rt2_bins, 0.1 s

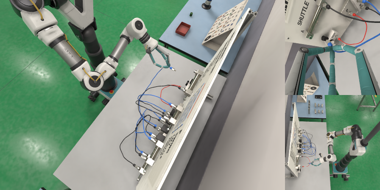R 540 128 276, 78 9 -62, -62 -7 -78, 0, tips 0 -5 197, 6 2 198, -5 2 198. Base. Camera 709 -396 1038, -22 33 -92, 81 59 2

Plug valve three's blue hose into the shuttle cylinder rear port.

0 128 128 128 128 128 128 230 128 128 128 128 128 128 128 128 128 128 128 128
